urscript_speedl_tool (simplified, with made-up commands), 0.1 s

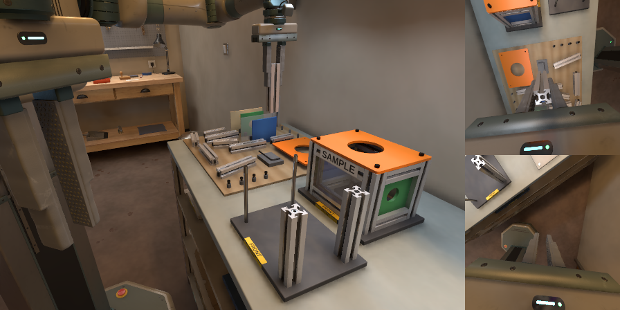R -151 149 195, 0 100 0, -32 0 -95, 20. L 124 137 860, 0 100 0, -92 0 -40, 30. Base. Camera 422, -1 41 91, 100 3 0

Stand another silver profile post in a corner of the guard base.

right: speedl(in_tool([0.000, 0.000, 0.000, 0.00, 0.00, 0.00]), a=5)
right: rq_move(216)
left: speedl(in_tool([0.180, 0.148, -0.011, 0.00, 0.00, 0.00]), a=5)
left: rq_move(220)
set_base([0.000, 0.000, 0.00])
